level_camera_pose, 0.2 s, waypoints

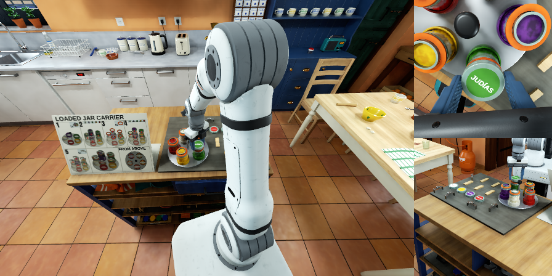R -45 565 483, 0 100 0, 68 0 74, 57. Camera 686, 0 73 68, 100 0 0
R489641371500600500568500574057

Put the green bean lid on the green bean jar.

R489643371500600501568500573051
